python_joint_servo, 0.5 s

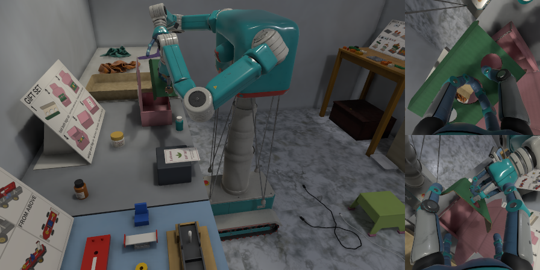R joints 65 54 -43 117 104 -69 63, 391 -75 1037, -5 68 -73, 99 13 6, 126, tips 0 -72 123, 73 0 123, 0 73 123, -73 0 123. L joints 54 28 -38 115 73 -93 -10, 384 22 947, 0 -50 -87, -1 87 -50, 71, tips 0 30 126, 5 0 122, 0 -54 121, -4 0 121. Torso joints 417. Base. Camera 446 1130 1365, -17 -83 -54, -98 18 3
right.servo_j([1.130, 0.949, -0.752, 2.047, 1.822, -1.197, 1.102])
right.gripper.move(0.126)
right.move_thumb(0.000, -0.072, 0.123)
right.move_index(0.073, 0.000, 0.123)
right.move_middle(0.000, 0.073, 0.123)
right.move_ring(-0.073, 0.000, 0.123)
left.servo_j([0.942, 0.488, -0.671, 2.011, 1.280, -1.615, -0.177])
left.gripper.move(0.071)
left.move_thumb(0.000, 0.030, 0.126)
left.move_index(0.005, 0.000, 0.122)
left.move_middle(0.000, -0.054, 0.121)
left.move_ring(-0.004, 0.000, 0.121)
torso.move(0.417)
base.move(0.000, 0.000, 0.000)

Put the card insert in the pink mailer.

right.servo_j([1.115, 0.890, -0.811, 2.043, 1.733, -1.158, 1.120])
right.move_ring(-0.073, 0.000, 0.124)
left.gripper.move(0.056)
left.move_thumb(0.000, 0.024, 0.125)
left.move_index(0.003, 0.000, 0.121)
left.move_middle(0.000, -0.053, 0.121)
left.move_ring(-0.002, 0.000, 0.120)
